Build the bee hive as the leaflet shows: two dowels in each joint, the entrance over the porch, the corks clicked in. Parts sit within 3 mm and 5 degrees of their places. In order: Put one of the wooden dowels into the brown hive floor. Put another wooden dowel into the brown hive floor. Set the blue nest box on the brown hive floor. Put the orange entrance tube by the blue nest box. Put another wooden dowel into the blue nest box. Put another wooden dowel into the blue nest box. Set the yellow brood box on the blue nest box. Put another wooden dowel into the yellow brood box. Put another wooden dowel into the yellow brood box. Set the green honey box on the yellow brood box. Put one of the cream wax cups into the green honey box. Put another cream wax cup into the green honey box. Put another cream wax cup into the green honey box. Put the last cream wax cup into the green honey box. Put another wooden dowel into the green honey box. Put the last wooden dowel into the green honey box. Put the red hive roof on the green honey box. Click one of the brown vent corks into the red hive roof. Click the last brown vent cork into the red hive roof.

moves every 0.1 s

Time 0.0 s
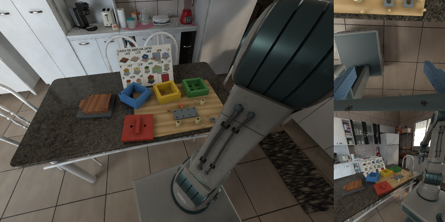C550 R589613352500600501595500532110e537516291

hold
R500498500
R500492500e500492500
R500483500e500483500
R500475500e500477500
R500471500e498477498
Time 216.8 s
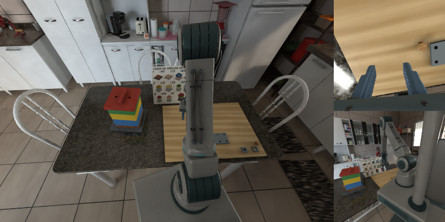C550 R538668379498599489600501491044e524536340

R547534488498500500500
R541535489
R533535491499500500500
R522530494
R512523497499500499500
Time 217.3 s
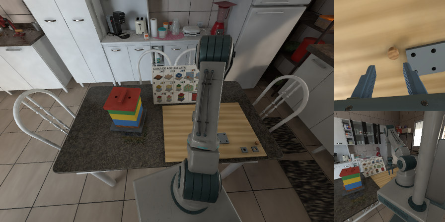C550 R556685374498599487600501491044e538547351

R505514499
hold
hold
hold
hold
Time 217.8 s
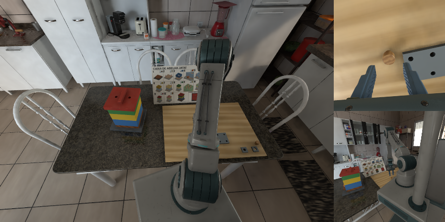C550 R558689373499599486600500491044e539550353

R499506500
R500513500
R500519500
R500520500
R499516500
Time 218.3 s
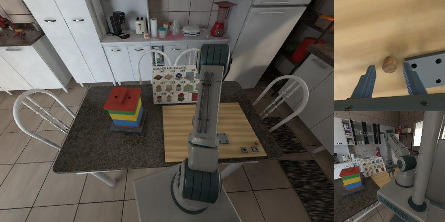C550 R558696373498599486600500491044e541555357

R500511500
R500506500
hold
hold
hold
R500499500500500500460
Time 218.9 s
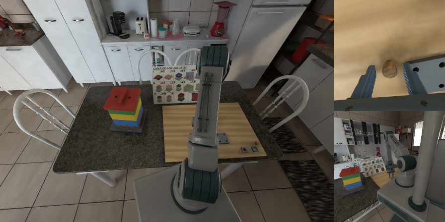C550 R558698373499599487600500491044e541557359

R500499500500500500460
R500500500500500500468
hold
R500496500
R500487500
R496475501
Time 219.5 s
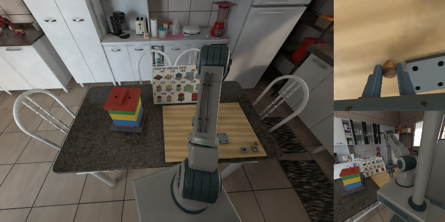C550 R557696373499599487600500491022e541555357

R489465503
R479459506
R470458509
R463459511
R459462512
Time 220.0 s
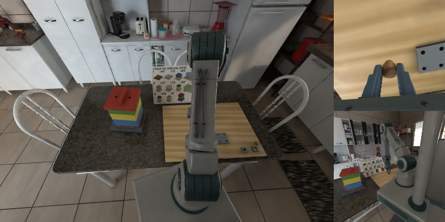C550 R546676377499599487600500491022e529542347

R456465512
R455467513
R453469513
R452471514
R451472514
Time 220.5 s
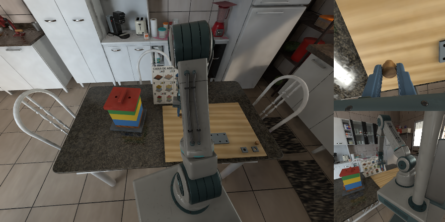C550 R523660383499599486600500491022e516534337

R451473514
R450474514
R450475514
R449476514
R449477514
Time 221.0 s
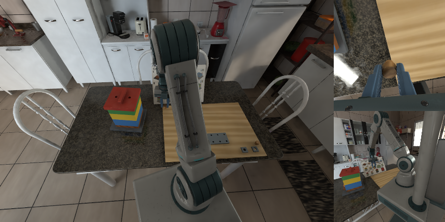C550 R498646391499599486600500491022e506532332

R448478514
R448479515500501501500
R448480515
R447481515
R447483515
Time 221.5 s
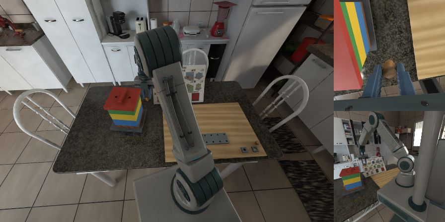C550 R472635398498599486600501491022e497536333

R446485515
R450488514
R455492513
R466498509
R478503506
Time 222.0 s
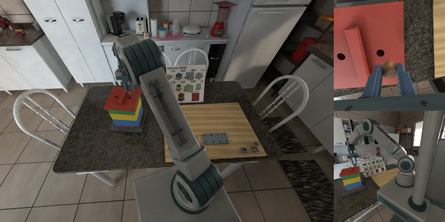C550 R449630405498599486600501491022e487546338

R489505503
R496503501
hold
hold
hold
R500506501
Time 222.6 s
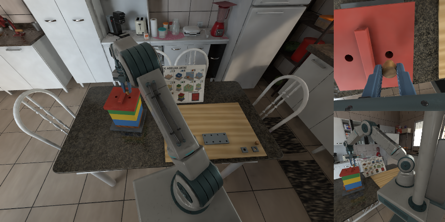C550 R445631406498599486600501491022e485548339

R500511500
R500516500
R501515500501500500500
R501513500
R500509500
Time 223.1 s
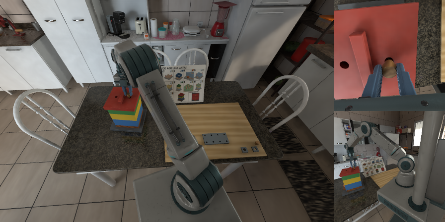C550 R446638406498599487600501491022e484549340

R500507500
R500506500
R500507500
R500508500
R500508500
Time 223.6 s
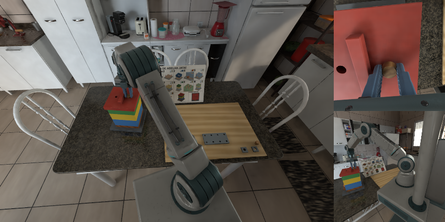C550 R445642406498599487600501491022e483551341

R501507500
hold
hold
R500501500
R500499500
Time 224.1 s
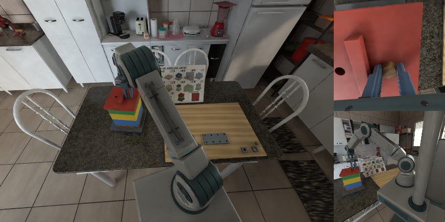C550 R445642406498599487600501491022e483551341

R500498500
hold
hold
R500498500501500501521
hold
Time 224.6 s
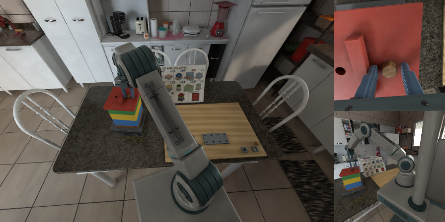C550 R445642406497599487600502491043e483551341

R501499500500500500500
hold
R500497500
R500489500
R505485499
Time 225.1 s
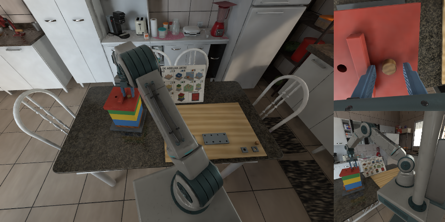C550 R446639406498599487600501491043e484550341

R514488497
R528494493e511484490
R541499490
R550502487
R556504487501500500500
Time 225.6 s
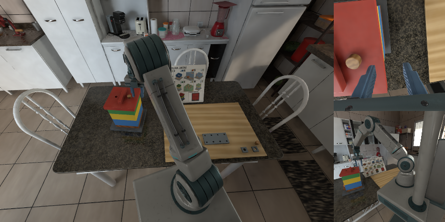C550 R463638401497599487600501491043e491542336

R558506486
R558506485501500499500
R558507486
R558508486501500499500
R558509486
